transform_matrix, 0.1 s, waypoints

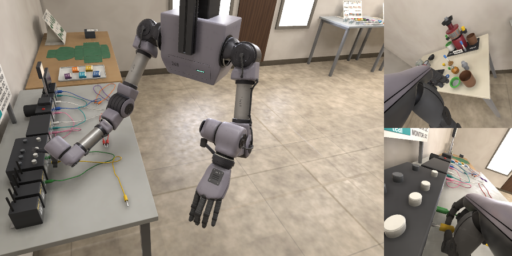R 500 -432 33, 16 -25 -95, -80 -60 2, 1, tips 15 35 108, 22 56 109, 5 45 63, -12 43 56, -28 41 51. L 521 322 262, 0 0 -100, -100 0 0, 96, tips 15 12 123, 26 -106 124, 5 -106 125, -16 -106 122, -40 -102 103. Base. Camera 1006 509 897, -73 -37 -57, -49 87 6
right matrix: 0.580 -0.798 0.162 0.500 -0.758 -0.602 -0.250 -0.432 0.297 0.022 -0.955 0.033; gripper: 0.001; thumb: 0.015 0.035 0.108; index: 0.022 0.056 0.109; middle: 0.005 0.045 0.063; ring: -0.012 0.043 0.056; little: -0.028 0.041 0.051
left matrix: 0.000 -1.000 -0.001 0.521 -1.000 0.000 0.000 0.322 0.000 0.001 -1.000 0.262; gripper: 0.096; thumb: 0.015 0.012 0.123; index: 0.026 -0.106 0.124; middle: 0.005 -0.106 0.125; ring: -0.016 -0.106 0.122; little: -0.040 -0.102 0.103
base: 0.000 0.000 0.000

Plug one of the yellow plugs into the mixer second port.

right matrix: 0.582 -0.796 0.168 0.506 -0.756 -0.605 -0.251 -0.434 0.302 0.019 -0.953 0.034; gripper: 0.000; thumb: 0.019 0.051 0.098; index: 0.021 0.040 0.098
left matrix: 0.001 -1.000 0.000 0.522 -1.000 -0.001 0.000 0.322 0.000 0.000 -1.000 0.262; index: 0.026 -0.105 0.124
